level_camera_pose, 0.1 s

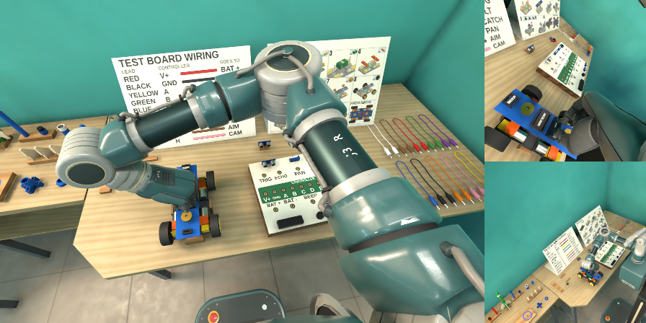R -141 456 217, -6 100 -2, 98 6 16, 1, tips 15 35 123, 16 59 124, 6 43 73, -10 40 65, -21 39 59. Base. Head -10 54. Camera 1358, 0 81 58, 100 0 0
R465614304494600498598506516001t500500500i500500500m500500500r500500500l500500500 B500500500 E500500

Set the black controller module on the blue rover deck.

R465614304493600498599507516005i500500501m501500501l500500501 E499500
